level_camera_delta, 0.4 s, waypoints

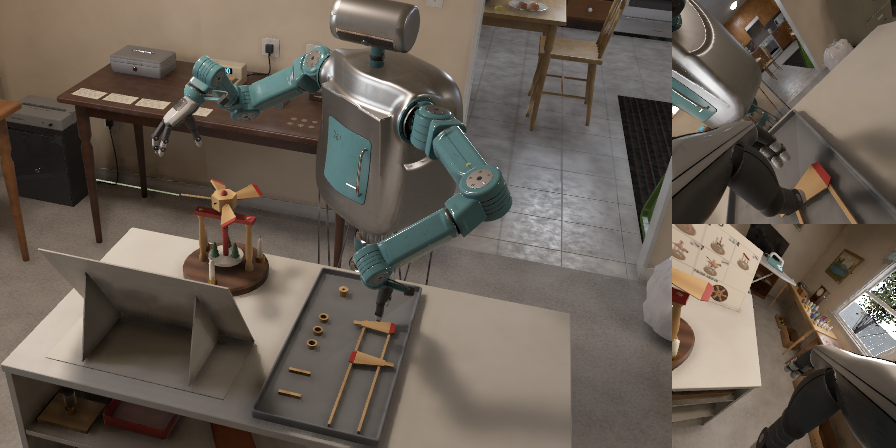R -381 927 1863, 0 100 0, -83 0 -56, 96, tips 15 -12 123, 21 106 124, 4 106 125. L 168 1086 1389, 0 100 1, -25 1 -97, 43, tips 15 -18 124, 21 -76 126, 4 -76 126. Base. Camera 1157, 3 53 85, 100 -6 0

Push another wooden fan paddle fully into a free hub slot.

L501548500500499500499t500500500i500500500 B500500500
